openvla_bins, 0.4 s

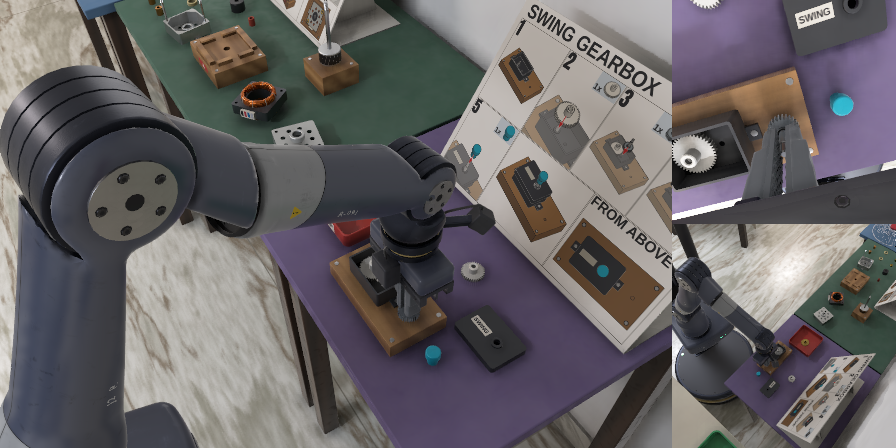R 94 101 811, 7 66 74, 48 63 -61, 6. Camera 1564, -7 -66 -75

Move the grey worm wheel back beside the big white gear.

128 124 124 128 128 128 0
